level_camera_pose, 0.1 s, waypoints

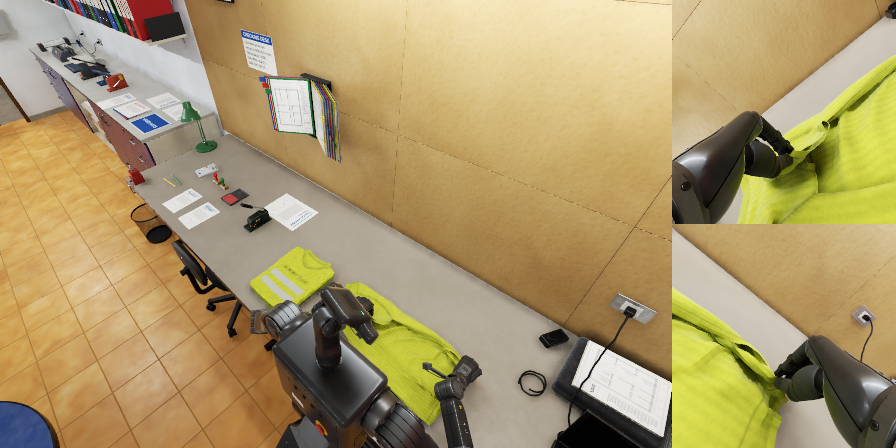R 413 1316 594, 29 92 28, 65 -40 64, 0, tips 15 39 125, 22 51 126, 3 48 125, -13 47 121, -28 49 109. L 71 1281 825, 28 92 28, -66 40 -64, 0, tips 13 -39 124, 22 -50 126, 7 -51 126, -13 -47 121, -28 -49 109. Base. Camera 1359, -4 68 74, 100 6 0
R603829398529592528565460564000t500500500i500500500m500500500r500500500l500500500 L518820456528592528434540436000t500500500i500500500m500500500r500500500l500500500 B500500500

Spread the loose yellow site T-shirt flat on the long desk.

R603831398530591529565459564000t506541477i496475488m502491494 L516827454530591529435541436000t507460477i496525487m498513493r500499500
